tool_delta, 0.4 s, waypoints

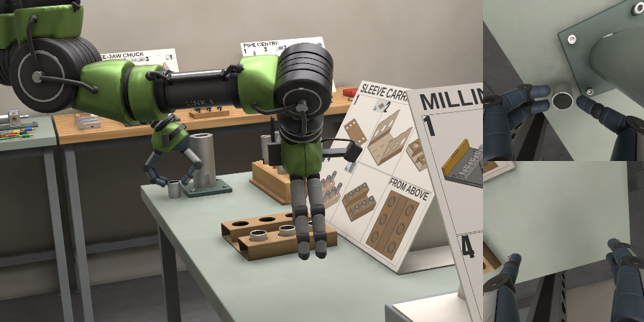R 71 322 994, 0 100 -1, 5 -1 -100, 126, tips 0 -75 145, 12 74 147, -12 74 147. L -185 406 1669, 0 100 0, 98 0 -21, 34, tips 0 26 129, 12 -25 130, -12 -26 131. Base. Camera 1284, -1 21 98, 100 6 0

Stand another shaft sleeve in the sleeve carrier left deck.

R500500500500500500499t500499500i500500501m500500500 L500500500500500500489t500494500i500506500m500507500 B500500500
